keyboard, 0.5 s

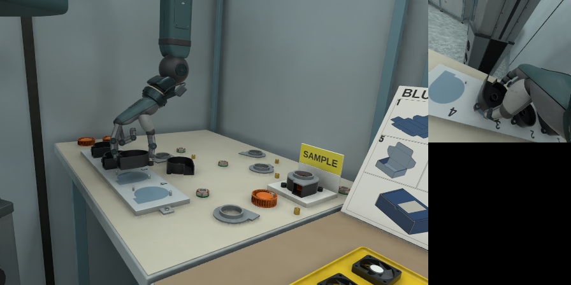R -183 215 705, 9 98 -18, -93 1 -37, 46, tips 15 5 125, 16 86 125, 6 45 63. Base. Camera 286, 1 24 97, 100 -5 0

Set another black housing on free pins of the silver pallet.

> a1 f9 s1 q1 j1 x15 thumb 1 1 0
